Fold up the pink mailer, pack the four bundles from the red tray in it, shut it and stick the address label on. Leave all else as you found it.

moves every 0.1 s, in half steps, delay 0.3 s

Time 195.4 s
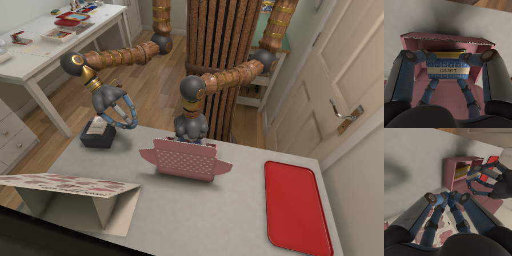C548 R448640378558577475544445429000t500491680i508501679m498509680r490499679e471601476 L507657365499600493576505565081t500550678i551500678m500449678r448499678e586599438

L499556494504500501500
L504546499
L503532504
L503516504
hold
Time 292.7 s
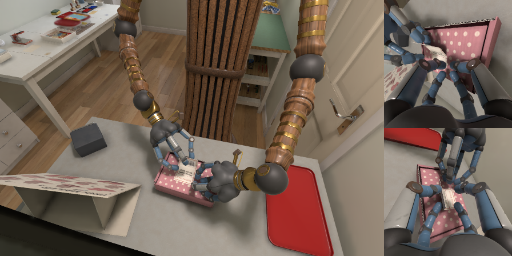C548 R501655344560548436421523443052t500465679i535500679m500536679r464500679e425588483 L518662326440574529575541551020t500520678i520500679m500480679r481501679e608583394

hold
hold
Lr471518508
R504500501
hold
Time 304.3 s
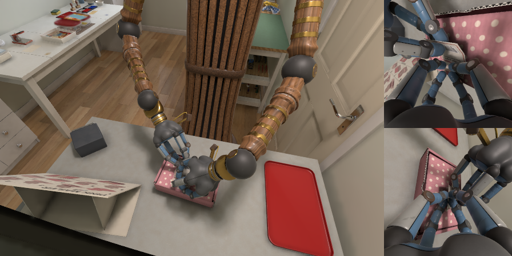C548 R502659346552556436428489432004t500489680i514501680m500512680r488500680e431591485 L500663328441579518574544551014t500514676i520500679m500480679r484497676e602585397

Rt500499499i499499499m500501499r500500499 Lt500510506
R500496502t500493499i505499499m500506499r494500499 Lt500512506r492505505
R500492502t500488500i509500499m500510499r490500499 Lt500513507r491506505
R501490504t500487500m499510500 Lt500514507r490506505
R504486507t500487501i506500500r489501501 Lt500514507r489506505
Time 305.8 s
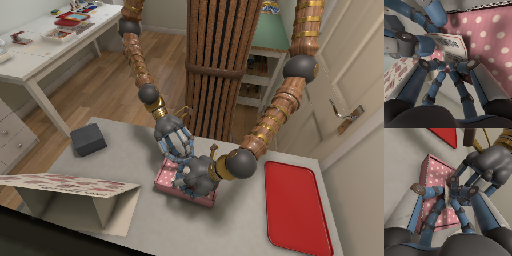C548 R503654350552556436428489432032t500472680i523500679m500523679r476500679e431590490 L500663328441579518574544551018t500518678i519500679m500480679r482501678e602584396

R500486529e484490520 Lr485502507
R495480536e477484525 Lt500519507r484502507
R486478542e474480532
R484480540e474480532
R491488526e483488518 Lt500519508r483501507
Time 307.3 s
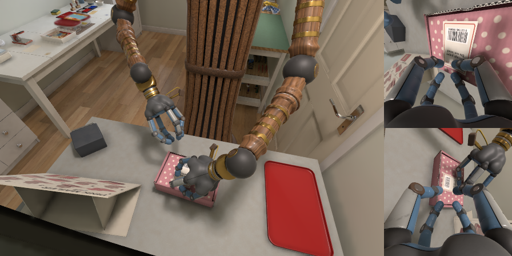C548 R486644369546567442427492433052t500464679i535500678m500535678r465500679e419580507 L500661328441579518574544551047t500535677i532500678m500468678r465498679e603585396

R402490531524506515500t500483500i519500500m500519500r481500500e461472500 L505494522487500466500t500509502r515500498
R401500527521506514500t500483500i518500500m500519500r482500500e463474491 L503496524484500461500t500501501r524499498
R400504521521506514500t500483500i518500500m500518500r482500500e464474485 L501498526483500457500t500488500r522499498
R399506517521504514500t500482500i518500500m500518500r482500500e463474477 L501500524483498457500t500481498
R402506512521504514500t500482500i518500500m500518500r481500500e463476471 L502502520483498457500t500482498
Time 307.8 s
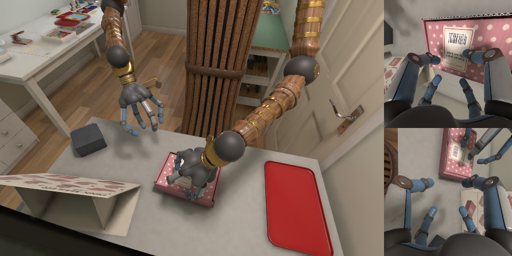C548 R459642378533583456424496436108t500436679i564500679m500564679r436500679e408572510 L501658331462592510583529547080t500561681i539500678m500462678r449500680e603585396

R406506512521506514500t500483500i518500500m500518500r482500500e465478469 L501508516484500461500
R407506513521506514500t500484500i517500500m500517500r483500500e465476469 L502514510488500474500
R405506516521506514500e463474469 L502524508495500487500
R405504516521506514500e464472467 L503526504
R405504516520504516500e470476465 L505522503
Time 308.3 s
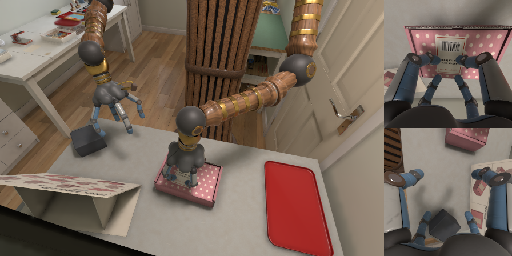C548 R431645382520594472421499439165t500407679i592500679m500592679r408500680e399565504 L502661335496600496589505546058t500539679i539500678m500462678r461500679e595581390

R405504514519504514500e491498469 L503498505
R403506514521506514500e493502467 L504484511498500500500i500501501
R405506514521506514500e494504462 L509482525
R415504512519506514500e498508462 L516490536
R451502508512504510500e501508473 L514504538
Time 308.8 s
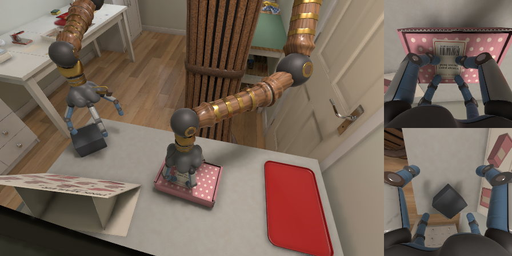C548 R403647387508599491418501443175t500402679i597500679m500597679r403500679e393561497 L502663336499600495589503546058t500539679i539500679m500462678r461500679e594581390

L510512527
L508520517
L506518507
L504498501
L506486499
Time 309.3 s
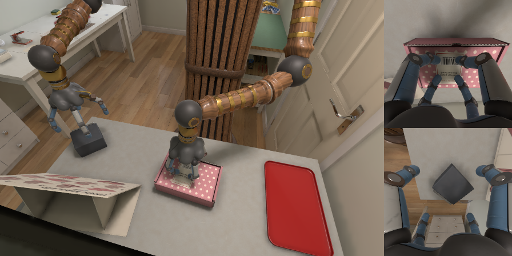C548 R391647388501600500417501445175t500402679i597500679m500597679r403500679e393562492 L504664344499600495589504546058t500539679i539500679m500462678r461500679e597585396

L519484494
L535490491
L533502493
L522512497
R500498502 L510518500
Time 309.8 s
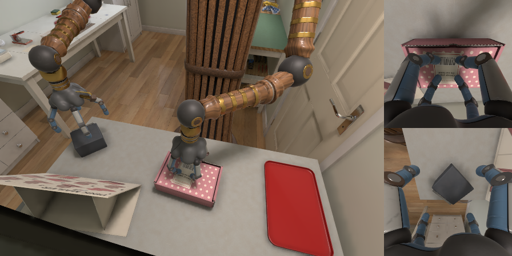C548 R391648388501600500417501445175t500402679i597500679m500597679r403500679e393562492 L508662342499600495589504546058t500539679i539500679m500462678r461500679e600586397

L504514501
L502488502
L502462502
L509442502498500502500e514492491
L515438505499500504500e520498500
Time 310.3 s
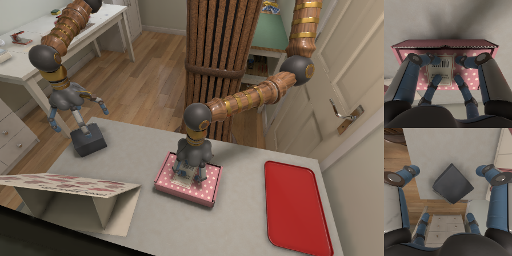C548 R391648388501600500417501445175t500402679i597500679m500597679r403500679e393562492 L511664342499600495589503546058t500539679i539500679m500462678r461500679e601586398

L533444509500500510500e525516533
L546452515501502516500
L554458515501502516500
L554464515501502514500
L550468514501502514500
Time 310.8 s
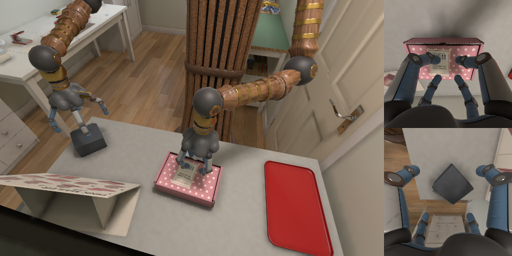C548 R391648388501600500417501445175t500402679i597500679m500597679r403500679e393562492 L516649343491599494589511545058t500539679i539500679m500462678r461500679e609589406

L548468512501502514500
L548466514503502514500e533506540
L548466514503502516500e556494521
L544470515501502514500e571484506
L531482510502500508500e548486496
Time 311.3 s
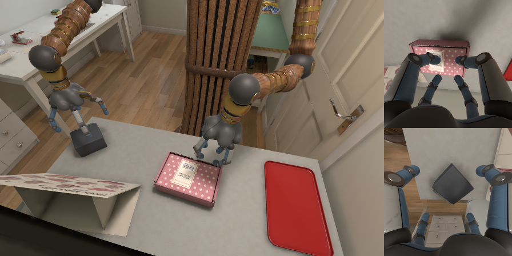C548 R391648388501600500417501445175t500402679i597500679m500597679r403500679e393562492 L529639347476597494587524544058t500539679i539500679m500462678r461500679e618594422

L513494505
hold
hold
hold
hold
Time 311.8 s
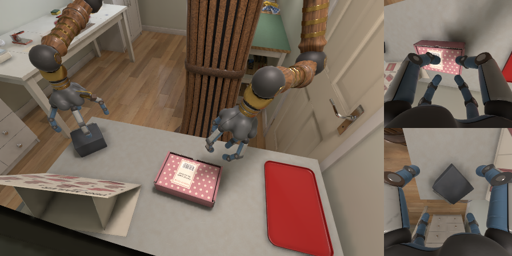C548 R391647388501600500417501445175t500402679i597500679m500597679r403500679e393562492 L535635349470595495585529544058t500539679i539500679m500462678r461500679e628592424

R505496503 L507498503
R505496503 L509500502
L506500501
hold
hold
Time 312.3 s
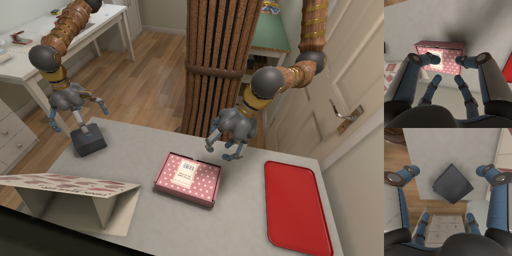C548 R391647388501600500417501445175t500402679i597500679m500597679r403500679e393562492 L535635349470595495585529544058t500539679i539500679m500462678r461500679e628592424

hold
R494530489
R486562481
R488574484
R492572493
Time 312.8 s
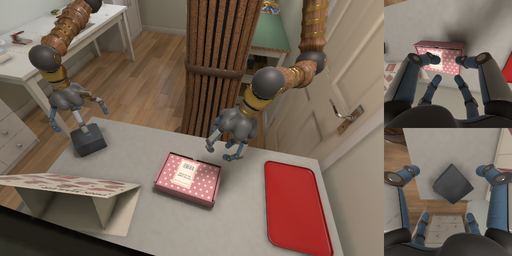C548 R390650387501600500417501445175t500402679i597500679m500597679r403500679e393562491 L535635349470595495585529544058t500539679i539500679m500462678r461500679e628592424

R496568499
R498562502
R501556504e511512483
R500546502
R502526500
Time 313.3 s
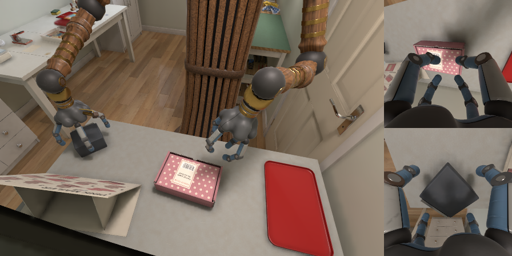C548 R387670385502600500417502445175t500402679i597500679m500597679r403500679e398568484 L535635348470595495585529544058t500539679i539500679m500462678r461500679e628592424

hold
hold
hold
hold
hold
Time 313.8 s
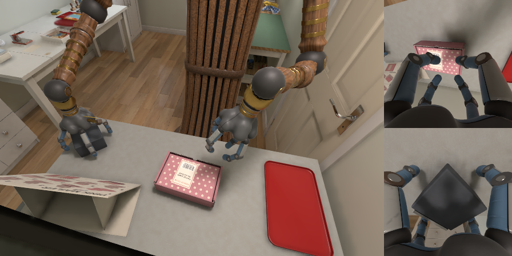C548 R387677385501600500417501445175t500402679i597500679m500597679r403500679e399570483 L535635348470595495585529544058t500539679i539500679m500462678r461500679e628592424

R500498502
R500498500
hold
hold
hold
Rt500520503m500482503
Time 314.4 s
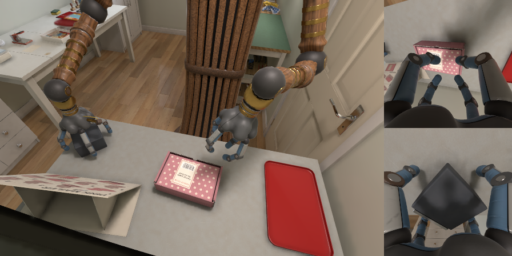C548 R387677385501600500417501445175t500402679i597500679m500597679r403500679e399569483 L535635349470595495585529544058t500539679i539500679m500462678r461500679e628592424

Rt500528504
Rt500513506m500493504
Rt500510505m500493503
Rt500512504m500493503
Rt500518502m500493503
Rt500519501m500493503
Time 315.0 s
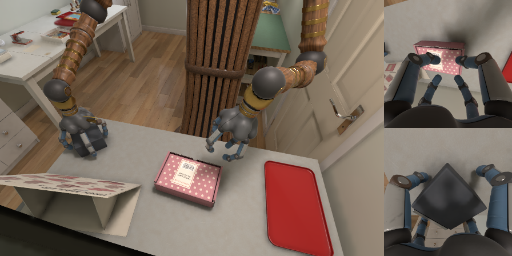C548 R387677385501600500417501445142t500423685i597500679m500584683r403500679e399569483 L535635349470595495585529544058t500539679i539500679m500462678r461500679e628592424

Rt500521500m500492503
Rt500524498m500489502
Rt500528496m500487501
Rt500532494m500485500
hold
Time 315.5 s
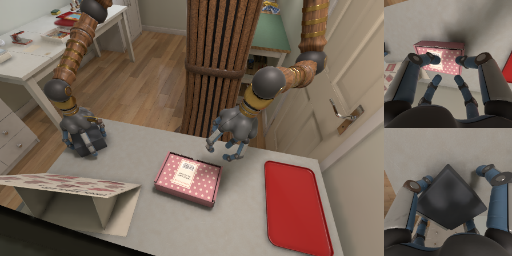C548 R388676385502600500417502445116t500438689i597500679m500573687r403500679e399570483 L535635349470595495585529544058t500539679i539500679m500462678r461500679e628592424

R494498499498502502500m500484500
R501496504498512502500
R509494512498522502500m499482500
R518494517498530502500t500527494m495479500
R525494521500536500500
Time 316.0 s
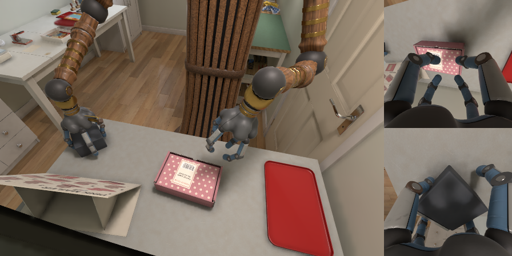C548 R389676386501600500415501447114t500442689i597500679m503576688r403500679e400570484 L535635349470595495585529544058t500539679i539500679m500462678r461500679e628592424

R532494524500540500500
R534496528500540500500t500519495m490470501
R537496529500540500500t500518496m492469501
R536496527500538502500e536522525
R534498526500534502500m494469501e533520520
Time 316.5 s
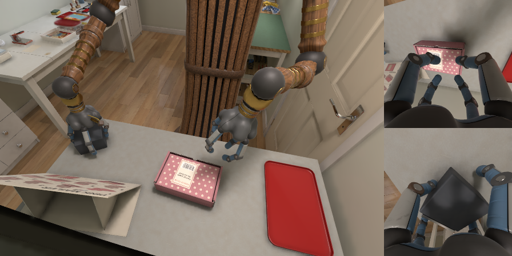C548 R393676391501600500403501475114t500450688i597500679m506584687r403500679e407576491 L535635348470595495585529544058t500539679i539500679m500462678r461500679e628592424

R533500520500528500500t500519495m496469501e530518514
R525500513502516500500
R518500506502506502500
hold
hold
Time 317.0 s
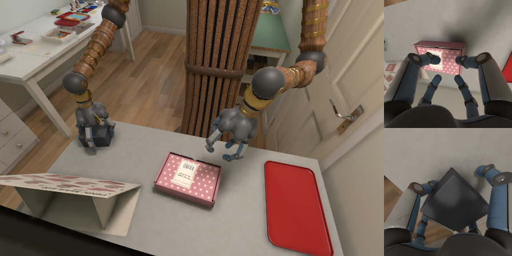C548 R399677396501600499400501501114t500452687i597500679m506586686r403500679e415580497 L535635348470595495585529544058t500539679i539500679m500462678r461500679e628592424

R511498504t500509498m498484502 L508490527t500505500i505500500m500494501r495500500
Rt500500501m500500501 L513482550t500511500i511500500m500488501r489500500
R509496504t500499500i501500500m500499500r499500500 L517478560t500515500i516500500m500484500r485500500
R509488504t500498499i502500500m500498500r498500500 L517478560t500517500i518500500m500482500r483500500
R506456501t500498499i503500500r497500500 L516480558t500517500i518500500m500482500r482500500
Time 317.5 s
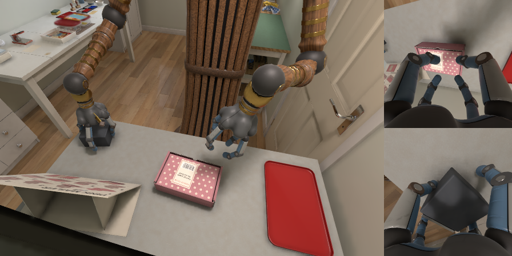C548 R399677396501600500400501501117t500451688i597500679m507588686r403500679e415580497 L536633354470595495585529544068t500544679i543500679m500457679r456500679e630592427

R506424499t500497499i504500500r496500500 L516480556t500515500i516500500m500484500r484500500
R504410499t500498497i508500500m496506499r491500500e480484510 L516480556
R503410504t500496494i509500500m495516496r491500500e478482511 L513480554e538484504
R517412515t500489494i507500500m494518494e486486519 L509488535e528486496
R534416528t500481495e496488529 L505496513
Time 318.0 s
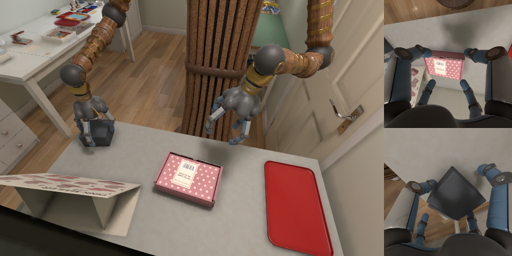C548 R400663396501600499400501502122t500448686i603500679m506590685r396500679e413578500 L539628369470595494585530544117t500569679i568500679m500432679r432500679e640589433

R551422540t500474498m498508497e502490538
R564428550t500470498e509492543
R567430555t500471499m500502499e509492545
R563432554t500473499e508490539
R540456535t500483500e505494522
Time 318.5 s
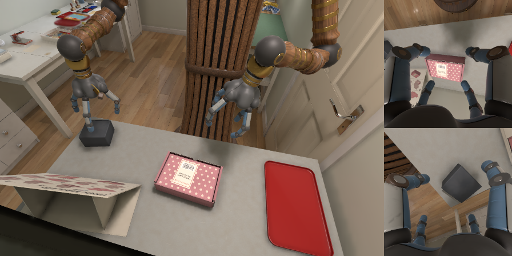C548 R409641404500600499400500502171t500418679i610500679m500608680r390500679e412575510 L540626373470595495585529544120t500570679i570500679m500430679r431500679e644588433

Rt500491500m500501500
R502500502
hold
hold
hold
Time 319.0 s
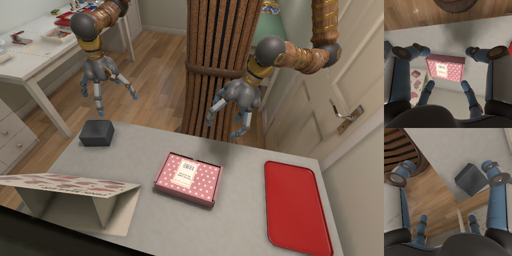C548 R418632412500600499400500502195t500390679i610500679m500610679r390500679e414573516 L540626373470595495585529544120t500570679i570500679m500430679r431500679e644588433

R503498505
hold
L500498502
hold
hold
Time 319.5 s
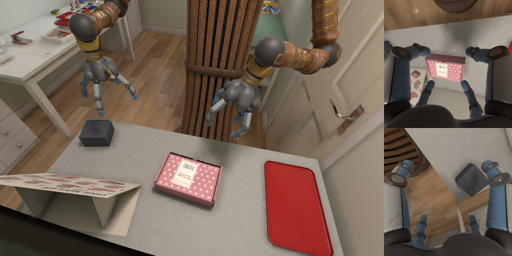C548 R418632412500600500400500502195t500390679i610500679m500610679r390500679e414573516 L540626374470595495585529544120t500570679i570500679m500430679r431500679e644587433

hold
hold
hold
hold
L502500502
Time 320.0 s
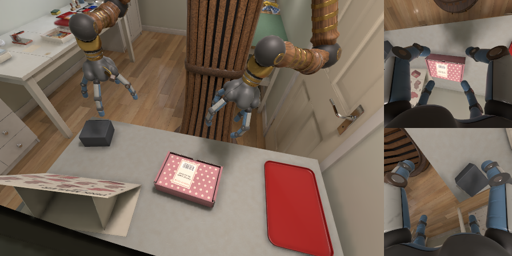C548 R418632412501600500400501502195t500390679i610500679m500610679r390500679e414573516 L540626373470595495585529544120t500570679i570500679m500430679r431500679e644588433

hold
hold
hold
hold
hold
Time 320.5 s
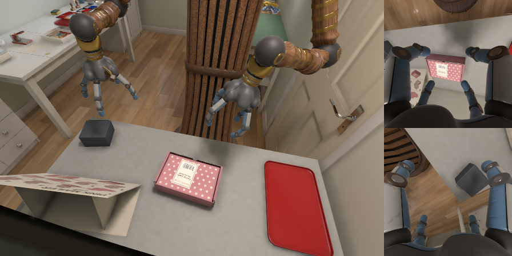C548 R418632412501600500400501502195t500390679i610500679m500610679r390500679e414573516 L540626373470595495585529544120t500570679i570500679m500430679r431500679e644588433

done
